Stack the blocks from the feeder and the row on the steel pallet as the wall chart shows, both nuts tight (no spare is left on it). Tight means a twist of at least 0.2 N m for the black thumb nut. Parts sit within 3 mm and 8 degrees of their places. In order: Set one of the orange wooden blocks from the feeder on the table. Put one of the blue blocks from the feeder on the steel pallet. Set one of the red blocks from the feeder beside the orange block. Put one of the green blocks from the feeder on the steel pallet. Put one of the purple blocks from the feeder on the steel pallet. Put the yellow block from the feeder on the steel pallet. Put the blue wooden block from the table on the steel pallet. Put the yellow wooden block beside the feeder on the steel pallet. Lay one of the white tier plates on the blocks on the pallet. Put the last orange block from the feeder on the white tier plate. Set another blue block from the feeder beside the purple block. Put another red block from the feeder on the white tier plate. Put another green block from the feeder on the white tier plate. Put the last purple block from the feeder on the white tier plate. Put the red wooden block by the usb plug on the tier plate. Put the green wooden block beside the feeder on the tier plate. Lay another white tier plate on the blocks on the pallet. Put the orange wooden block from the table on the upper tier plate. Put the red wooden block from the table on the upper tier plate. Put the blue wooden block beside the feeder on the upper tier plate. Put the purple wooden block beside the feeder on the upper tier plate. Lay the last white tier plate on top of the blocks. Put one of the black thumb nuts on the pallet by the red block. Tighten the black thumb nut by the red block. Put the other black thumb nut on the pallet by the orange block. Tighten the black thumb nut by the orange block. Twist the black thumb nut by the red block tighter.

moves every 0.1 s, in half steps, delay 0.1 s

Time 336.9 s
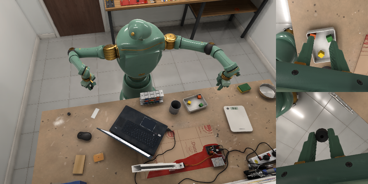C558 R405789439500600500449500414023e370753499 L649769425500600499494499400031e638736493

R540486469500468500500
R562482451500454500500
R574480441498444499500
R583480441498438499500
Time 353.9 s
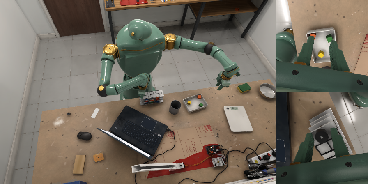C558 R507793424499600500513500599034e438756412 L649769425500600499494499400031e638736493

R502498501498398499500
R500498500500386500500
R499498502500386500500
R499498502500388500500
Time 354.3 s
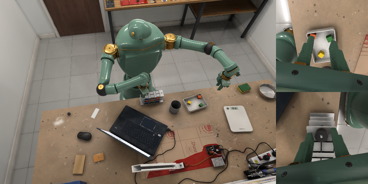C558 R507793424499600499451500587034e437751412 L649769425500600499494499400031e638735493

R497498501500388500500
R497498501500388500500
R499500502500386500500
R500500500500388500500
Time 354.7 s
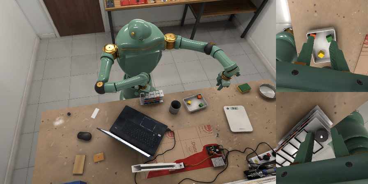C558 R507793424500600499402500522034e436743411 L649769425500600499494499400031e638735493

R500498500500386500500
R500498500500386500500
R502498501500386500500
R502498501500388500500
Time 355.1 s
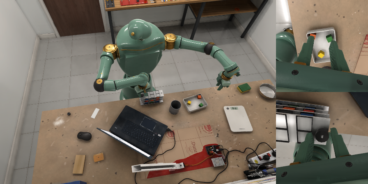C558 R507793423500600499418499443034e436737411 L649769425500600499494499400031e638735493

R499498502500386500500
R497498501502388501500
R497498501502388501500
R500498500500386500500
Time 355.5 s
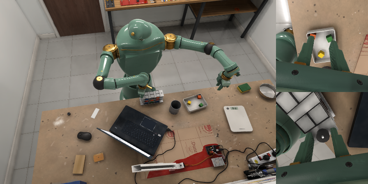C558 R507793423500600500487500401034e436730412 L649769425500600499494499400031e638735493

R500498500500386500500
R499498502500388500500
R499498502500386500500
R500498500500386500500e501484503
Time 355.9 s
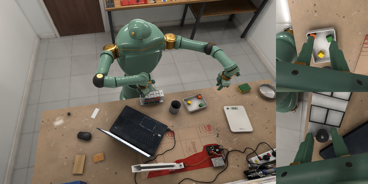C558 R508793424500600500565500424034e437725412 L649769425500600499494499400031e638735493

R500500500500386500500
R500500500500388500500
R499498502502386501500
R499498502500386500500
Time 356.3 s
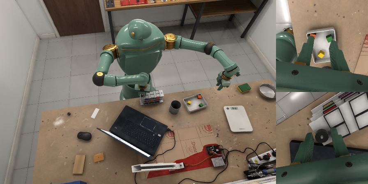C558 R508793424500600500600500497034e437722413 L649769425500600499494499400031e638735493

R499500502500386500500
R500500500500386500500
R500498500500412500500
R500498500499456502500
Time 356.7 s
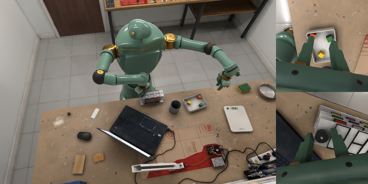C558 R507793424500600500569500572034e438718414 L649769425500600499494499400031e638735493

R499498502499488502500
hold
R499498502500500500466
hold
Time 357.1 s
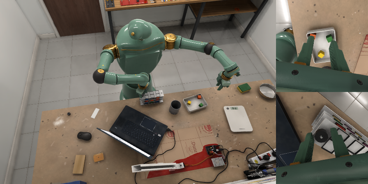C558 R507793424499600500553500584034e439717414 L649769425500600499494499400031e638735493

hold
hold
R500500500500526500500
R500500500500570500500
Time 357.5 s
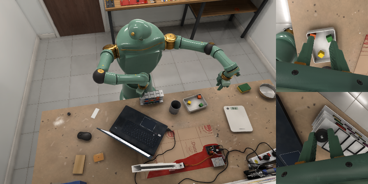C558 R507793424499600500555501583022e439717414 L649769425500600499494499400031e638735493

R500500500501602498500
R500500500498612499500
R500500500498614499500
R500498500500612500500
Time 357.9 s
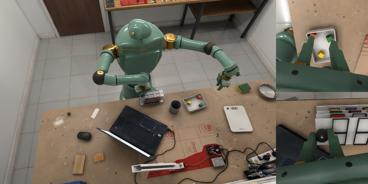C558 R508793424499600500597501525022e438720413 L649769425500600499494499400031e638735493

R500498500501614498500
R502500501499614497500
R502500501498614499500
R502500501498614499500
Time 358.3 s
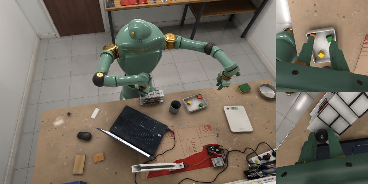C558 R508793424500600500584500446022e437723413 L649769425500600499494499400031e638735493

R502498501498614499500
R499498502498614499500
R499500502498614499500
R499500502498612499500e497532496
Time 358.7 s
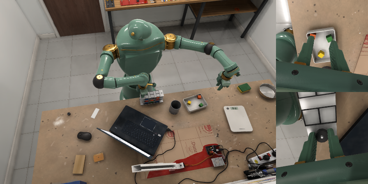C558 R507793423500600500516500401022e437728412 L649769425500600499494499400031e638735493

R501500503498614499500
R501500503498614499500
R501500503500614500500
R501500503500612500500
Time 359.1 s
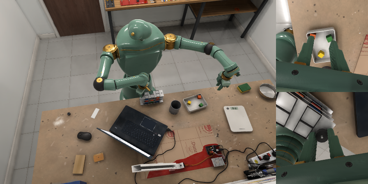C558 R507793423500600500437499422022e436734411 L649769425500600499494499400031e638736493

R501500503500614500500
R501500503498614499500
R501498503498614499500
R501498503501614498500
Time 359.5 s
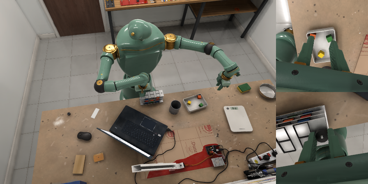C558 R507793423499600499400499494022e436740411 L649769425500600499494499400031e638736493

R499498502501612498500
R499500502501612498500
R499500502498612499500
R499500502498612499500
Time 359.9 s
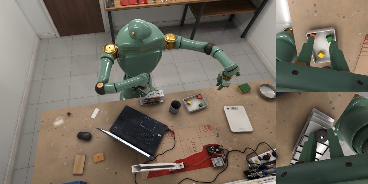C558 R507793424499600500429500570022e436747411 L649769425500600499494499400031e638736493

R502500501500614500500
R502500501500614500500e508542506
R500500500499588497500
R499500502499544497500
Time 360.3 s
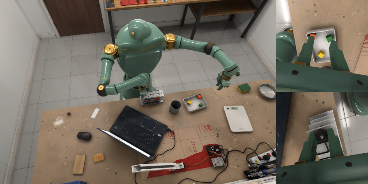C558 R507793424499600500502500600022e438754412 L649769425500600499494499400031e638736493

hold
R501500503500500500500
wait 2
R499500502500500500514
R499500502500500500512
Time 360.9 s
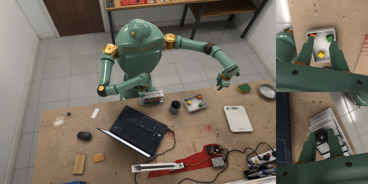C558 R507793424500600500514500599022e438756413 L649769425500600499494499400031e638735493

hold
R500498500
R500498500500474500500
R499498502500430500500
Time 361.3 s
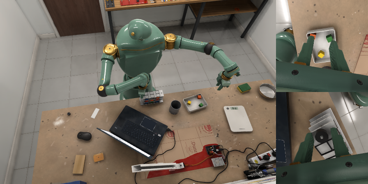C558 R507794424500600500514500599034e438756413 L649769425500600499494499400031e638735493

R499500502500398500500
R500500500500386500500
R500498500500386500500
R499498502500388500500
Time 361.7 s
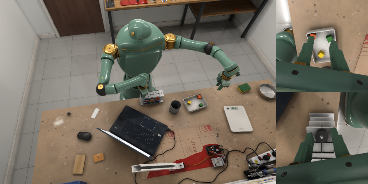C558 R507794424500600500451500587034e437750412 L649769425500600499494499400031e638735493

R499498502500388500500
R499500502500388500500
R500500500500386500500
R500498500500386500500
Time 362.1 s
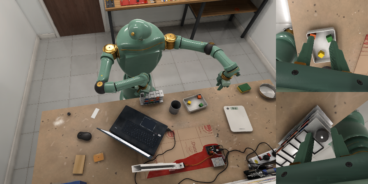C558 R507794424500600500403500523034e436743411 L649769425500600499494499400031e638735493

R500498500500386500500
R499498502500386500500
R499498502500386500500
R499498502500388500500
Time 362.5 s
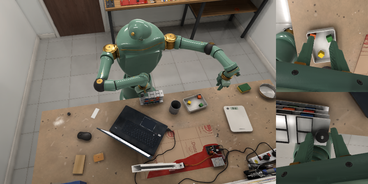C558 R507794423500600499418499443034e436736411 L649769425500600499494499400031e638735493

R499498502500386500500
R499498502500386500500
R499498502500388500500
R500500500502388501500
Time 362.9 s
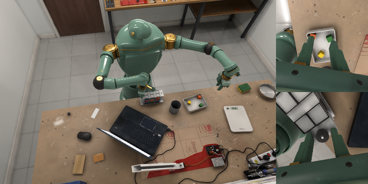C558 R507794423500600499488499401034e437730412 L649769425500600499494499400031e638735493

R500500500502388501500
R500498500500386500500
R499498502500386500500
R499498502500388500500
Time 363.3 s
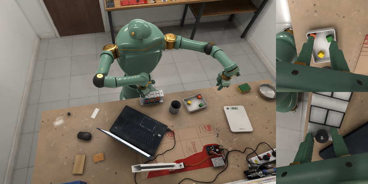C558 R508794423500600500565500424034e437725412 L649769425500600499494499400031e638735493

R499500502500386500500
R500498500500386500500
R500498500500386500500
R499498502502386501500
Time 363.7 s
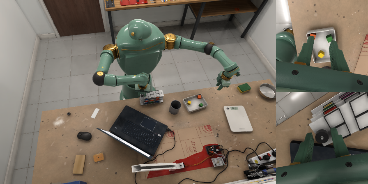C558 R508794424500600500600500497034e438721413 L649769425500600499494499400031e638735493

R499500502500388500500
R500498500500388500500
R498498499499412502500
R500498500500454500500
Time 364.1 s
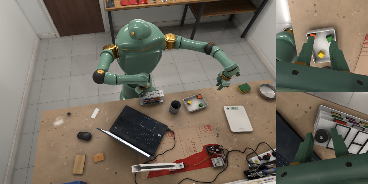C558 R507794424500600500569500572034e439717414 L649769425500600499494499400031e638735493

R499500502500488500500
hold
R499500502500502500466
hold
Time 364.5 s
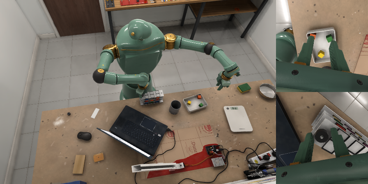C558 R507794424500600500553500585034e439716414 L649769425500600499494499400031e638735493

R499498502500500500500
hold
R499498502500526500500
R499500502500570500500
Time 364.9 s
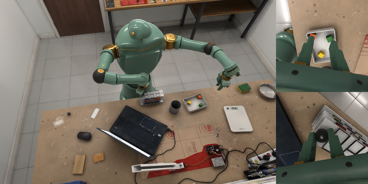C558 R507794424500600500555500583024e439716414 L649769425500600499494499400031e638735493

R499500502500602500500
R499500502500612500500
R499500502500614500500e496528494
R501500503500612500500
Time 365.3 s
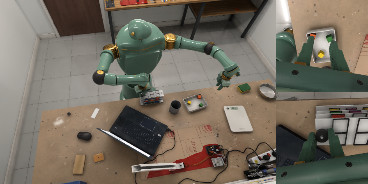C558 R508794424500600500597500525024e438719414 L649769425500600499494499400031e638735493

R501500503500612500500
R501500503500614500500
R501500503500616500500
R501500503500614500500
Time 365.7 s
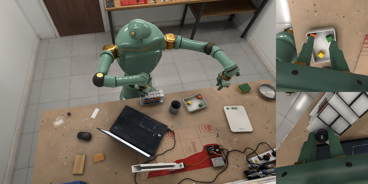C558 R508794423500600500584500445024e437724412 L649769425500600499494499400031e638735493

R501500503500612500500
R502500501498614499500
R502500501498614499500
R502500501498614499500
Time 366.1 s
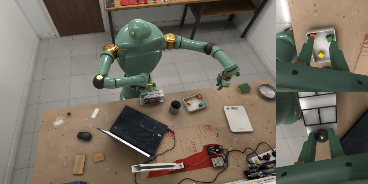C558 R507794423500600500516500401024e437729412 L649769425500600499494499400031e638735493

R502500501498614499500
R502500501498614499500
R502500501498614499500
R502500501498614499500
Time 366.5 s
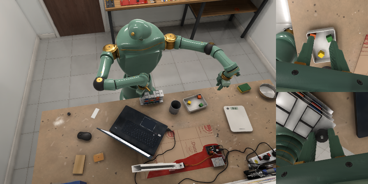C558 R507794423500600500438500422024e436734411 L649769425500600499494499400031e638735493

R502500501498614499500
R500500500498612499500
R500500500498612499500
R500500500500614500500
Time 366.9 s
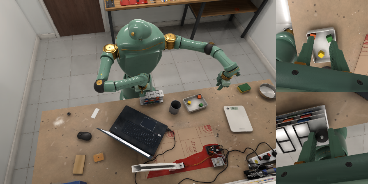C558 R507794423500600500400500494024e436740411 L649769425500600499494499400031e638735493

R500500500500614500500
R500500500500614500500
R499500502500614500500
R499500502500614500500
